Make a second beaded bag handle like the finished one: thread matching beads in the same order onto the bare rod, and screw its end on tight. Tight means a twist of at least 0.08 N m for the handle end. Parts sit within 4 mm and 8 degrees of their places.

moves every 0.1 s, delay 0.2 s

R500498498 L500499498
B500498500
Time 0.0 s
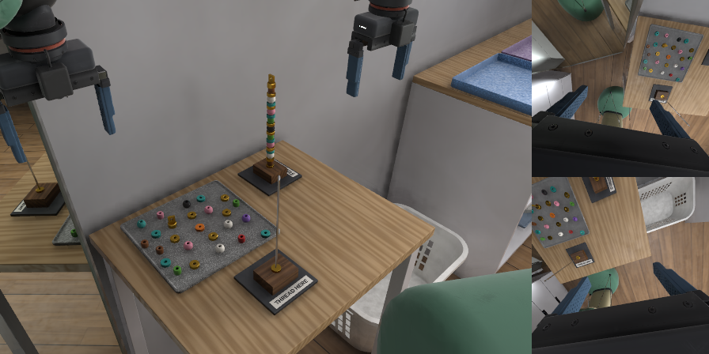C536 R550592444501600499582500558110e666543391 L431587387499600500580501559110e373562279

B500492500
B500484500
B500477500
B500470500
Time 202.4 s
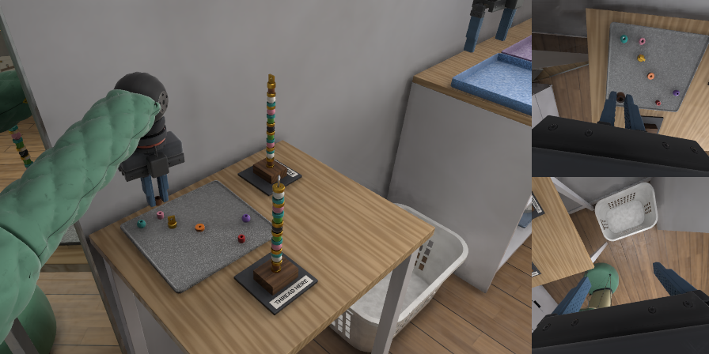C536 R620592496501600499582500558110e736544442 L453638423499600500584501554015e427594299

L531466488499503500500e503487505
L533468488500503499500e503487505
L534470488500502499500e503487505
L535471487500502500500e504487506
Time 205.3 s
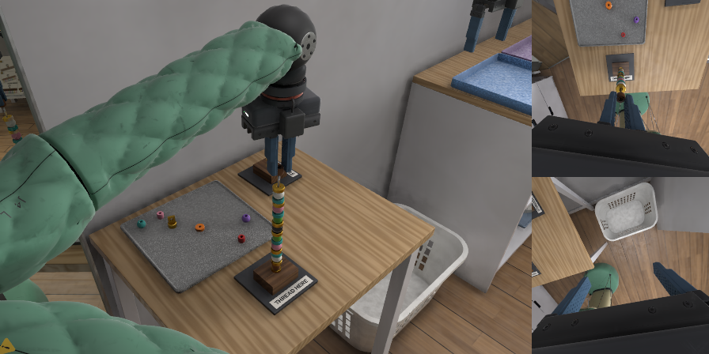C536 R620592496501600499582500558110e736544442 L505612405499600499591501542015e432576305

L500501499
L500502499
L500502499
L500503498
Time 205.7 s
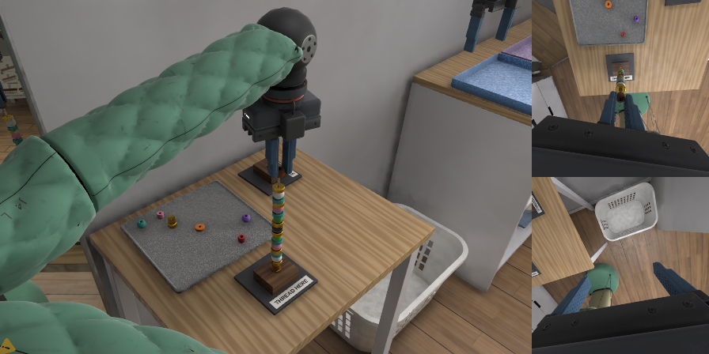C536 R620592496501600499582500558110e736544442 L506613406499600499591501542015e432577305

L500503498
L500503498
L499503499
L499503499
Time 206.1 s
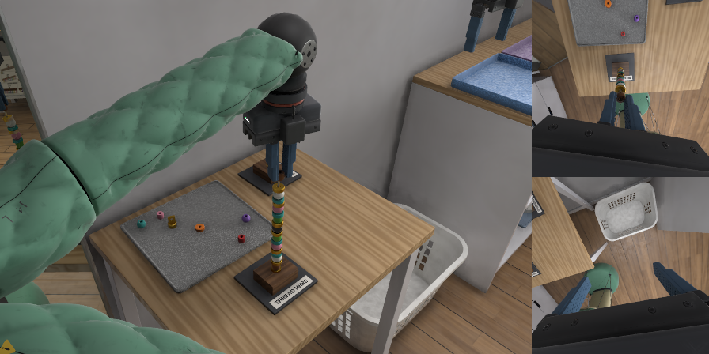C536 R620592496501600499582500558110e736544442 L506615405499600499591501542015e432577305

L500503498
L500504498
L500503498
hold
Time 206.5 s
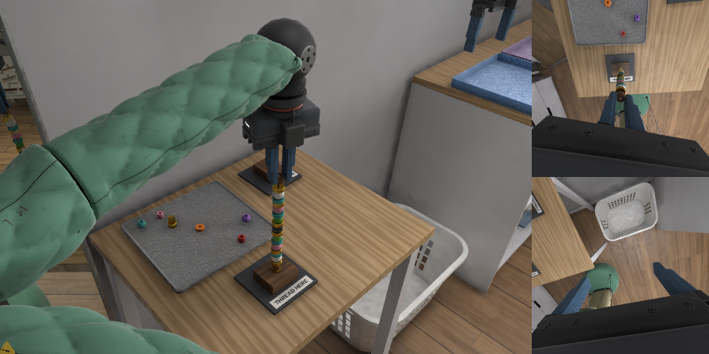C536 R620592496501600499582500558110e736544442 L506617405499600499591501542015e431578305

hold
L500499499
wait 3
L500499498501501500512
hold
L500499498500500500500
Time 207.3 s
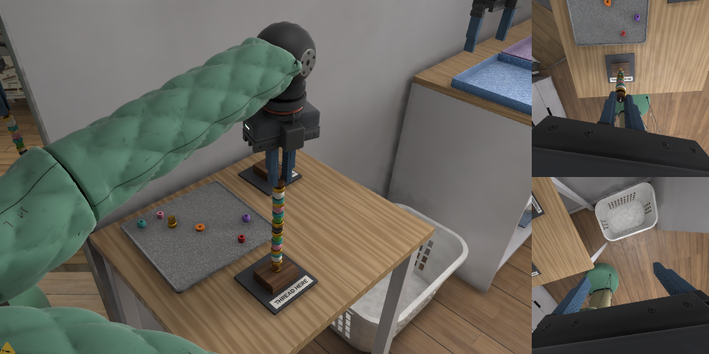C536 R620592496501600499582500558110e736544442 L506617405499600500591501542015e431579305

hold
hold
hold
L499494499
L498488500
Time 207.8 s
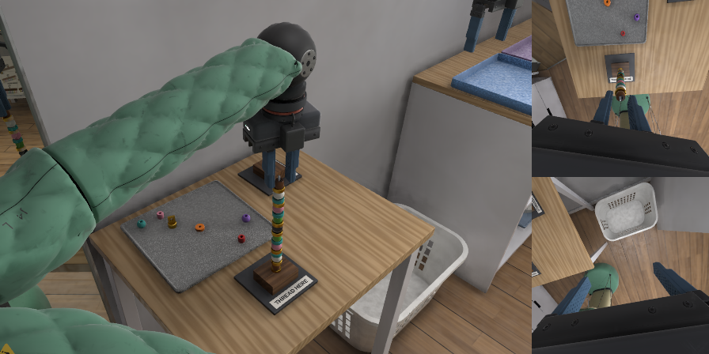C536 R620592496501600499582500558110e736544442 L506617405499600500591501541027e431579305

L493483503
L487482508500499500503
L477488514500493500500e501497503
L469496518500487500497e500499503
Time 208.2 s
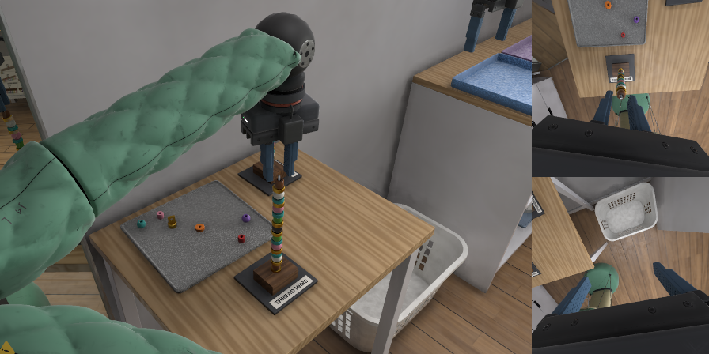C536 R620592496500600499582500558110e736544442 L504612407499600500591501541027e432577305

L466504519500483500500e499504504
L467510519501482500500e499507506
L468515520501482501497
L470517519500483501500
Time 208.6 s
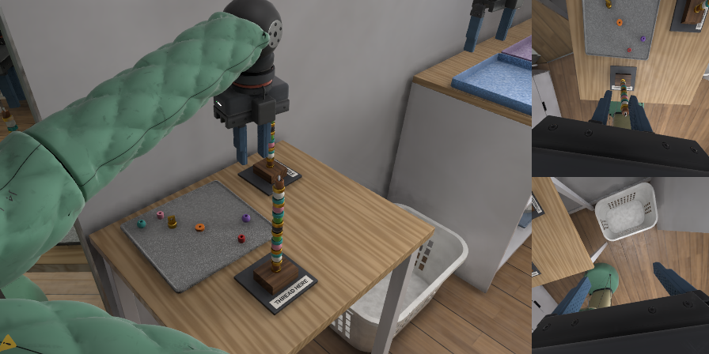C536 R620592496501600499582500558110e736543442 L489613416500600499579501562027e432578305

L471520518500483500500
L471522518501482500497
L472523517501482501500e499509509
L472524516500482501500e500508511
